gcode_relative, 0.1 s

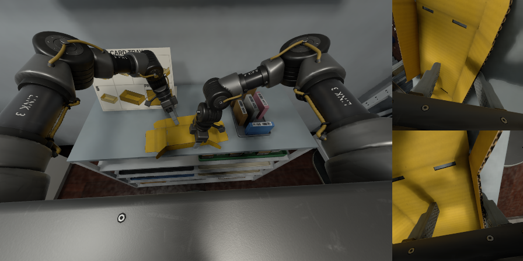R 420 -12 16, 0 26 -96, -100 -8 -2, 66. L 522 76 47, -44 -33 -84, 86 10 -49, 57. Base. Head -3 58. Camera 117 -4 584, 53 -3 -85, -5 -100 0

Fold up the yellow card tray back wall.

T2 G91 G1 X-3.1 Y-0.3 Z2.6 A0.0 B0.0 C0.0 S56.0
